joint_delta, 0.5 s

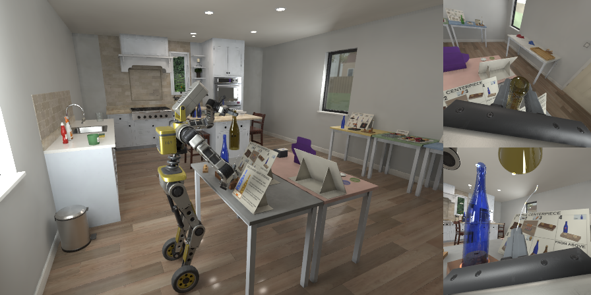R joints 39 42 -100 90 -110 -66 -39, 430 -80 165, 69 62 39, 56 -79 25, 0. L joints 88 9 -49 115 45 -88 -131, 433 -88 568, 72 -60 -34, -64 -77 0, 28. Torso joints 446. Base. Camera -366 -1578 777, 40 88 -26, 91 -42 0

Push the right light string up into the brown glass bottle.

R492477499457472462508500 L500500500501500500500473
